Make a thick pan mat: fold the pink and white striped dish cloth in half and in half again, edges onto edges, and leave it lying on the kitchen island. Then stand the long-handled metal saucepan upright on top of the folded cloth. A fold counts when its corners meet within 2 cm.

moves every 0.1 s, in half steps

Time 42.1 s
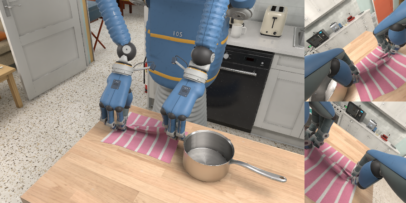C534 R468676467500600500465500406000t526562698i537584700m508583699r478581694e439528563 L522667446500600501556499583000t526438698i536416701m508419698r478419694e575505514

R503480510t501507496i499501498m500506499r500511500
R503478512t500490500i499517502m500515500r500518500
R504482516t500484501i500518501m500516501r500512499
R506490517t500483502i500514500m500513501r500511500
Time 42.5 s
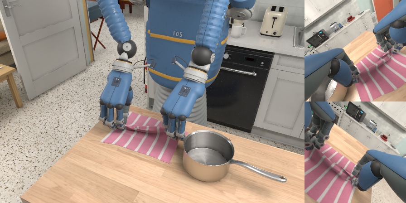C534 R468674469500600501465500406017t526555697i537599701m507597699r478597693e439525565 L522667446500600501556499583000t526438698i536416701m508419698r478419694e575505515

R506494517t500492501i500504499m500505501
R504496516t500499500i500500499m500501500
R501500512r500501500
R501502510i500499500
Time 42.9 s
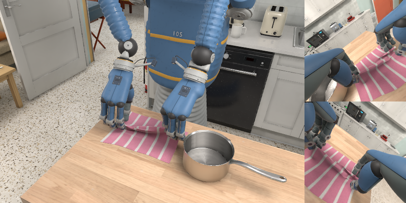C534 R469673471500600501465500406029t526547698i537602700m507602700r478603694e439525565 L522667446500600501556499583000t526438698i536416701m508419698r478419694e575505515

R501502508
hold
hold
hold
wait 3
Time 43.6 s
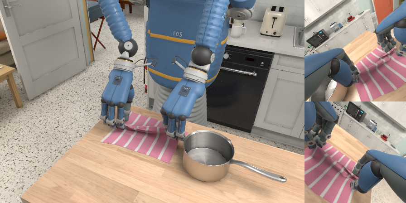C534 R469674471500600501465501406028t526548698i537602700m507602700r478603694e439525565 L522667446500600501556499583000t526438698i536416701m508419698r478419694e575505515

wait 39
R500502502
R500510502
R500516502500500498500
R500516504
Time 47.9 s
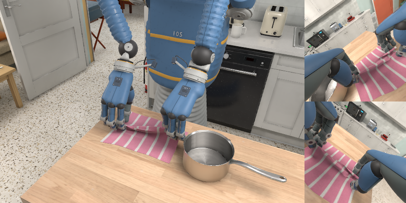C534 R470676471500600501465501406028t526548698i537602700m507602700r478603694e439526565 L522667446500600501556499583000t526438698i536416701m508419698r478419694e575505515

R500512504
R500506504
R501506506
hold
